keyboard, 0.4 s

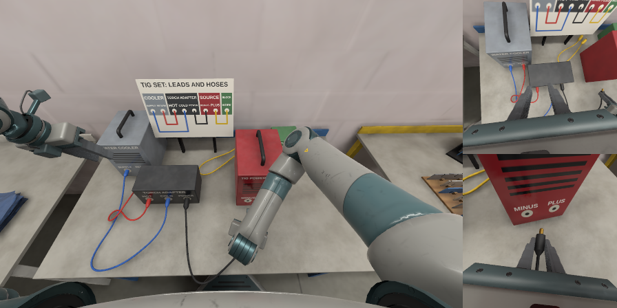R 91 759 250, 22 81 54, 93 0 -38, 24. L -415 429 348, 16 92 35, 98 -18 3, 42. Base. Head 0 50. Camera 1649, 0 77 64, 100 0 0

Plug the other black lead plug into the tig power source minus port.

R> a8 f5 w25 q15 x24
